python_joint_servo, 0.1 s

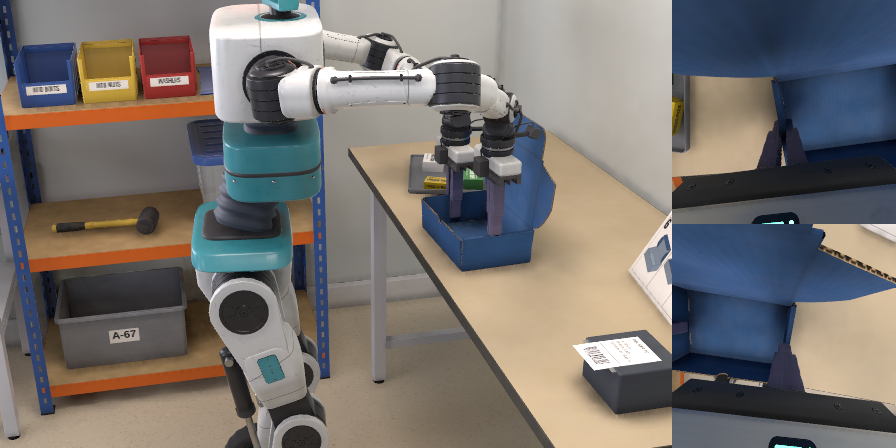R joints 96 21 -115 87 97 -67 54, 489 -95 87, 1 0 -100, 18 -98 0, 0. L joints 72 32 -92 96 74 -81 75, 452 132 36, 0 1 -100, 17 -99 -1, 9. Torso joints 389. Base. Camera 26 -1814 857, 7 92 -40, 100 -9 -2
right.servo_j([1.678, 0.369, -2.006, 1.526, 1.687, -1.174, 0.934])
right.gripper.move(0.000)
left.servo_j([1.260, 0.563, -1.600, 1.668, 1.284, -1.410, 1.302])
left.gripper.move(0.009)
torso.move(0.389)
base.move(0.000, 0.000, 0.000)

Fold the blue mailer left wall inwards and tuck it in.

right.servo_j([1.748, 0.402, -2.017, 1.719, 1.572, -1.072, 1.044])
left.servo_j([1.261, 0.569, -1.597, 1.674, 1.287, -1.407, 1.300])
left.gripper.move(0.007)
